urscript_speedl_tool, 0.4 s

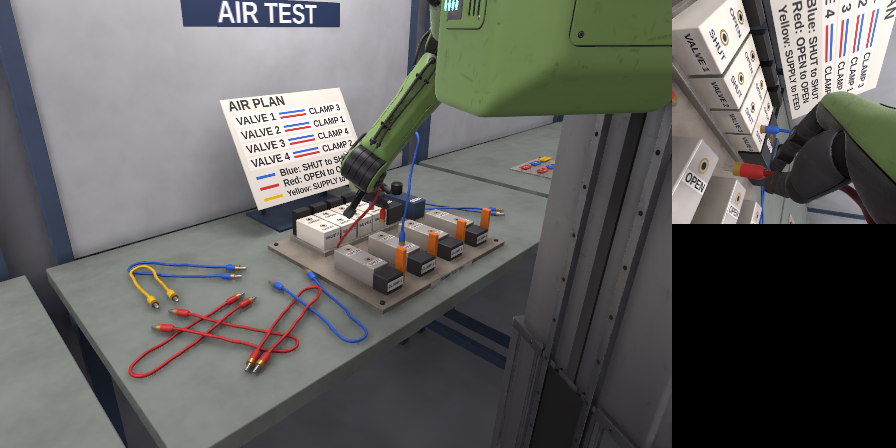R 108 365 987, 62 64 46, -53 -8 84, 0, tips 19 37 125, 21 56 126, 6 32 90, -10 39 106. Base. Camera 1361, 0 39 92, 100 0 0

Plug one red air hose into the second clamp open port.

speedl(in_tool([0.018, -0.001, 0.012, 0.06, -0.02, -0.06]), a=5)
rq_move(255)
set_thumb([0.000, 0.000, 0.000])
set_index([0.000, 0.000, 0.000])
set_middle([0.000, 0.000, 0.000])
set_ring([0.000, 0.000, 0.000])
set_base([0.000, 0.000, 0.000])
